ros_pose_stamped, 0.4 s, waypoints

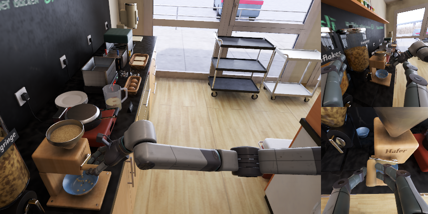R 635 260 1152, 52 55 -65, 72 -69 -1, 16, tips 0 -24 149, 12 9 146, -12 9 146. L 405 479 1362, 93 -37 -7, -38 -91 -15, 126, tips 0 75 145, 12 -74 147, -12 -74 147. Camera 154 395 1724, 60 -56 -58, -66 -75 3
right_pose: {position: {x: 0.6346, y: 0.2597, z: 1.1523}, orientation: {x: -0.837, y: -0.354, z: -0.382, w: 0.166}}
right_gripper: {position: 0.0158}
right_thumb: {thumb_x: 0.0000, thumb_y: -0.0240, thumb_z: 0.1486}
right_index: {index_x: 0.0115, index_y: 0.0088, index_z: 0.1455}
right_middle: {middle_x: -0.0115, middle_y: 0.0090, middle_z: 0.1461}
left_pose: {position: {x: 0.4052, y: 0.4786, z: 1.3622}, orientation: {x: 0.706, y: -0.192, z: 0.677, w: 0.080}}
left_gripper: {position: 0.1261}
left_thumb: {thumb_x: 0.0000, thumb_y: 0.0752, thumb_z: 0.1454}
left_index: {index_x: 0.0115, index_y: -0.0741, index_z: 0.1465}
left_middle: {middle_x: -0.0115, middle_y: -0.0741, middle_z: 0.1465}

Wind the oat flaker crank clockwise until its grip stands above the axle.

right_pose: {position: {x: 0.6691, y: 0.2241, z: 1.1680}, orientation: {x: -0.840, y: -0.350, z: -0.381, w: 0.161}}
right_gripper: {position: 0.0000}
right_thumb: {thumb_x: 0.0000, thumb_y: 0.0030, thumb_z: 0.1382}
right_index: {index_x: 0.0115, index_y: 0.0001, index_z: 0.1423}
right_middle: {middle_x: -0.0115, middle_y: -0.0012, middle_z: 0.1422}
left_pose: {position: {x: 0.4070, y: 0.4768, z: 1.3623}, orientation: {x: 0.706, y: -0.192, z: 0.677, w: 0.080}}
